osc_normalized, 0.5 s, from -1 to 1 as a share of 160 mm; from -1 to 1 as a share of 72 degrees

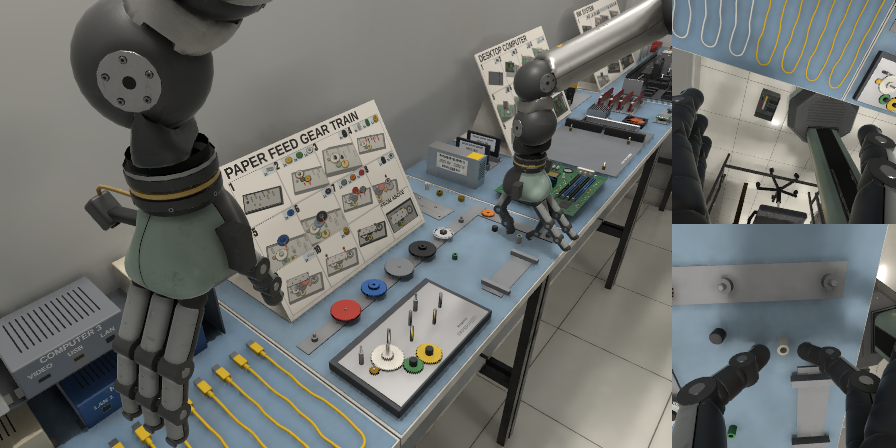R 341 -385 832, -5 1 -100, -98 19 5, 23, tips 0 -21 145, 23 98 133, 0 19 146, -23 98 133. L 474 340 1121, 0 0 -100, 0 -100 0, 126, tips 0 76 145, 23 -74 147, 0 -74 147, -23 -74 147. Base. Camera 233 533 1426, 44 -71 -55, -87 -49 -5

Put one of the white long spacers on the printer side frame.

[-0.001, 0.006, -0.060, 0.000, 0.000, 0.000, 0.63, 0.000, 0.000, 0.000, 0.000, 0.000, 0.000, 0.000, 0.000, 0.000, 0.000, 0.000, 0.000, 0.000, 0.000, 0.000, 0.000, 0.000, 0.000, -1.00, 0.000, 0.000, 0.000, 0.000, 0.000, 0.000, 0.000, 0.000, 0.000, 0.000, 0.000, 0.000, 0.000, 0.000, 0.000]
